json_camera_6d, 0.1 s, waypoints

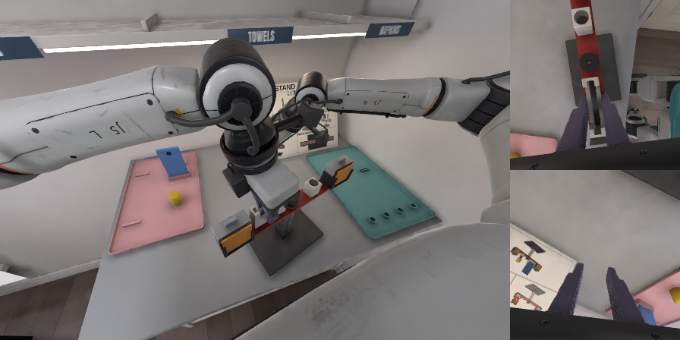R 35 -45 569, -31 44 84, -68 52 -52, 38. L 26 84 352, 17 61 77, 54 60 -59, 21. Base. Head -25 45. Camera 1362, 0 -71 -71
{"right": {"position": [0.035, -0.045, 0.569], "rotation": [0.667, 0.732, -0.139, -0.676, 0.516, -0.525], "gripper": 0.038}, "left": {"position": [0.026, 0.084, 0.352], "rotation": [0.826, -0.515, 0.229, 0.538, 0.599, -0.594], "gripper": 0.021}, "base": [0.000, 0.000, 0.000], "head": [-0.435, 0.786]}

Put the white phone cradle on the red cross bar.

{"right": {"position": [0.035, -0.045, 0.569], "rotation": [0.667, 0.732, -0.139, -0.676, 0.516, -0.525], "gripper": 0.038}, "left": {"position": [0.027, 0.085, 0.353], "rotation": [0.827, -0.517, 0.222, 0.536, 0.606, -0.588], "gripper": 0.012}, "base": [0.000, 0.000, 0.000], "head": [-0.428, 0.787]}
